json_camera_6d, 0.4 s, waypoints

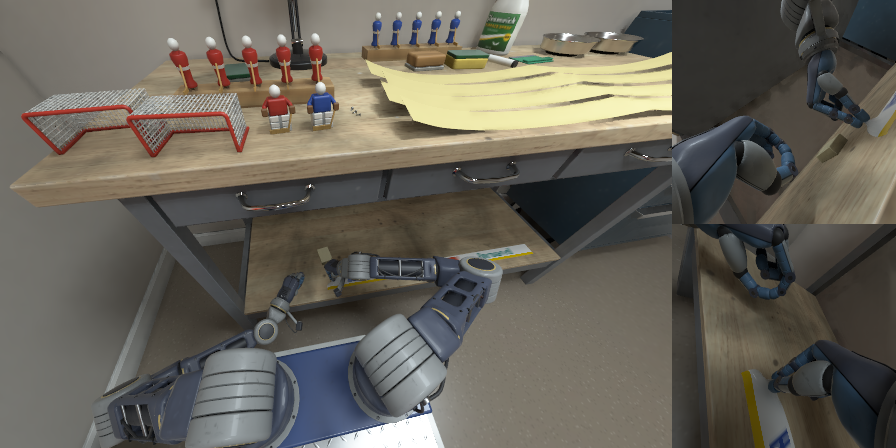R -14 209 864, 0 67 74, -71 -52 47, 0, tips 12 35 106, 14 44 106, 5 38 53, -8 36 47. L -124 199 832, 33 -21 92, -21 93 29, 0, tips 14 -34 90, 16 -42 91, 6 -38 53, -8 -36 47. Head -10 48. Camera 1057, 0 -67 -75
{"right": {"position": [-0.014, 0.209, 0.864], "rotation": [-0.701, 0.530, -0.477, -0.713, -0.522, 0.468], "gripper": 0.000, "thumb": [0.012, 0.035, 0.106], "index": [0.014, 0.044, 0.106], "middle": [0.005, 0.038, 0.053], "ring": [-0.008, 0.036, 0.047]}, "left": {"position": [-0.124, 0.199, 0.832], "rotation": [0.921, 0.289, -0.260, -0.212, 0.934, 0.287], "gripper": 0.000, "thumb": [0.014, -0.034, 0.090], "index": [0.016, -0.042, 0.091], "middle": [0.006, -0.038, 0.053], "ring": [-0.008, -0.036, 0.047]}, "head": [-0.180, 0.840]}

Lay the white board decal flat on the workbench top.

{"right": {"position": [-0.014, 0.205, 0.859], "rotation": [-0.701, 0.530, -0.478, -0.714, -0.523, 0.466], "gripper": 0.001, "thumb": [0.015, 0.058, 0.096], "index": [0.018, 0.021, 0.095], "middle": [0.005, 0.038, 0.053], "ring": [-0.008, 0.036, 0.047]}, "left": {"position": [-0.124, 0.200, 0.832], "rotation": [0.922, 0.289, -0.260, -0.212, 0.934, 0.287], "gripper": 0.000, "thumb": [0.018, -0.053, 0.077], "index": [0.020, -0.025, 0.077], "middle": [0.006, -0.038, 0.053], "ring": [-0.008, -0.036, 0.047]}, "head": [-0.180, 0.840]}
